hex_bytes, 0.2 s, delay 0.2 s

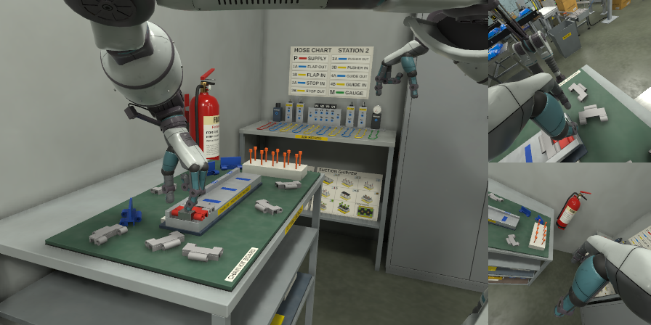R 508 85 1299, 3 100 2, -68 1 73, 72, tips 22 -7 153, 21 116 154, 8 55 93. L -146 317 848, -18 98 -2, -84 -14 53, 20, tips 21 -30 153, 22 -86 155, 9 -54 93. Base. Camera 424, 0 25 97, 100 -2 0

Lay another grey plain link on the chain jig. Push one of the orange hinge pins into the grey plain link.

90795D87A81579E85D9858018617FE8027A87FD80080080088E7F183D8277A098AD43800800800800800800800800800800800800
